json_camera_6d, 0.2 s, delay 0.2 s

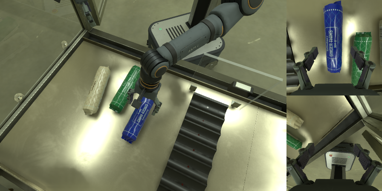R -237 -353 758, 16 48 86, -33 -80 50, 106. L -4 45 654, -16 59 79, -90 -42 13, 92. Camera 698, -1 -43 -90
{"right": {"position": [-0.237, -0.353, 0.758], "rotation": [-0.931, 0.362, -0.032, -0.329, -0.800, 0.501], "gripper": 0.106}, "left": {"position": [-0.004, 0.045, 0.654], "rotation": [-0.407, 0.688, -0.602, -0.899, -0.416, 0.132], "gripper": 0.092}}

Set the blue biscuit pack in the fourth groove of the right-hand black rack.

{"right": {"position": [-0.237, -0.353, 0.758], "rotation": [-0.931, 0.363, -0.032, -0.329, -0.801, 0.501], "gripper": 0.106}, "left": {"position": [-0.008, 0.070, 0.690], "rotation": [-0.407, 0.687, -0.602, -0.899, -0.417, 0.133], "gripper": 0.092}}
